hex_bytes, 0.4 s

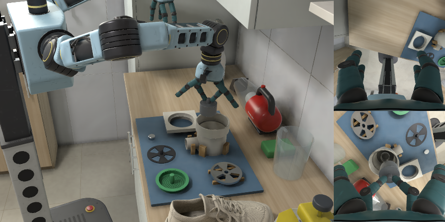R 128 582 1004, -2 100 0, -94 -2 34, 112, tips 19 -92 115, 19 92 115, -19 13 131, -19 -13 131. L -15 444 1361, 0 100 0, 43 0 -90, 112, tips 19 66 131, 19 -66 131, -19 -66 131, -19 66 131. Camera 790, 0 53 85, 100 0 0

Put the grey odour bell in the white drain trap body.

8047A8AB48047F07FA000800800800800800800800800800800800800800800800800800800000800800800800800800800800800800800800
